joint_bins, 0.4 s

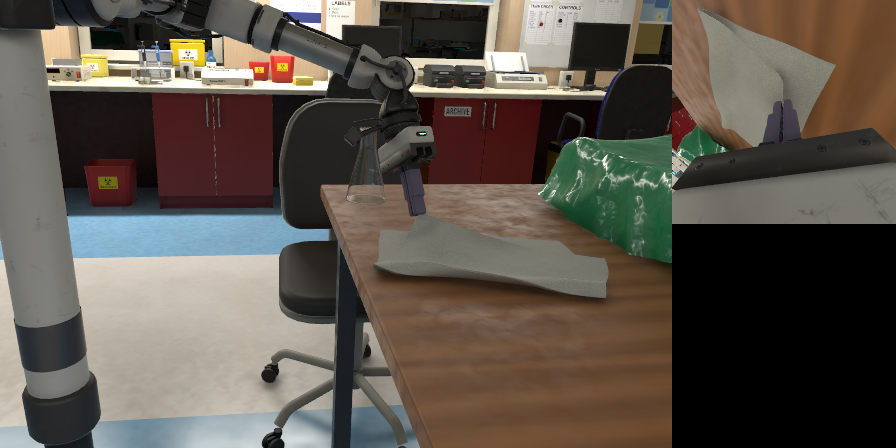R joints -38 92 109 94 -121 -60 -13, 714 -161 51, -23 -42 -88, 43 76 -48, 2. Torso joints 646. Camera -77 -594 305, 76 57 -30, 61 -79 3

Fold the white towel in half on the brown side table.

87 111 134 147 123 157 118 1 132
